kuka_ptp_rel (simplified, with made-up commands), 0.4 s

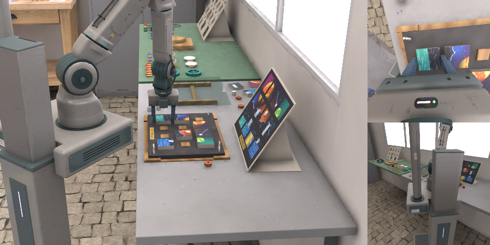R joints 28 38 18 134 -27 2 -28, 438 -39 33, 15 14 -98, 66 -75 0, 61. Torso joints 610. Base. Camera -943 -1161 822, 73 54 -41, 60 -80 0

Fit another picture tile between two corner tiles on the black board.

PTP_REL {A1 0.63, A2 -0.61, A3 0.74, A4 0.13, A5 0.06, A6 0.64, A7 -0.02}
